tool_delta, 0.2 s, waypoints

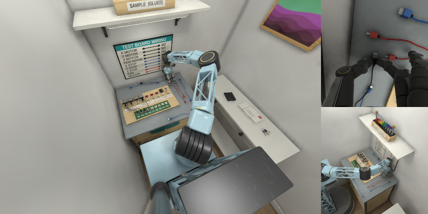R 82 869 950, 6 100 3, 51 -1 -86, 9, tips 0 -17 175, 30 100 174, 0 15 178, -30 99 175. Base. Camera 899, 0 84 54, 100 0 0

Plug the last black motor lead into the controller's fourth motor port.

R498503482500501500491t500516493i500498501m500475487r500497501 B500500500
